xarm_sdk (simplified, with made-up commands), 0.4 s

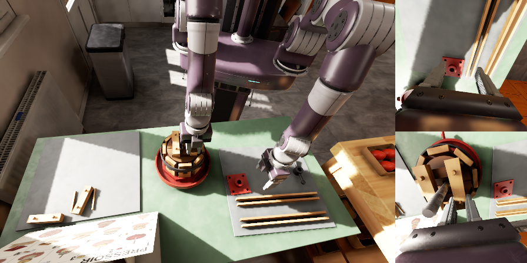R 392 -85 191, 0 0 -100, -34 94 0, 24. L 400 186 131, 0 0 -100, 94 33 0, 70. Base. Camera 744 -41 760, -60 -6 -80, -22 97 9
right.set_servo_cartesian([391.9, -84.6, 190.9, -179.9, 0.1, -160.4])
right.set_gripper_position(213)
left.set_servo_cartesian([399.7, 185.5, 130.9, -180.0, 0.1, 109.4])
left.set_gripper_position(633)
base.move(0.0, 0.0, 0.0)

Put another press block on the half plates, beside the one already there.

right.set_servo_cartesian([393.0, -84.3, 186.0, -179.8, 0.1, -160.4])
right.set_gripper_position(0)
left.set_servo_cartesian([399.7, 185.4, 130.9, -180.0, 0.0, 109.4])
